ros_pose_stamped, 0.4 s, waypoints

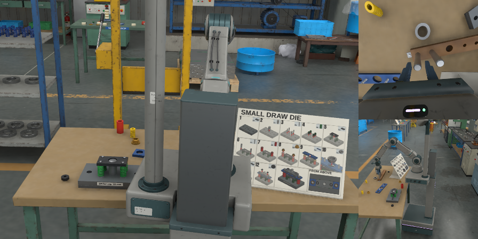R 612 28 114, 0 0 -100, 4 -100 0, 36. Base. Camera -1068 -55 809, 92 13 -37, 15 -99 3
pose: {position: {x: 0.6124, y: 0.0280, z: 0.1144}, orientation: {x: -1.000, y: -0.019, z: 0.001, w: 0.001}}
gripper: {position: 0.0356}
base: {forward: 0.0000, left: 0.0000, turn_left: 0.000}

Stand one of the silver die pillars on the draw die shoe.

pose: {position: {x: 0.6120, y: 0.0282, z: 0.1005}, orientation: {x: -1.000, y: -0.023, z: 0.002, w: 0.000}}
base: {forward: 0.0002, left: 0.0001, turn_left: 0.000}
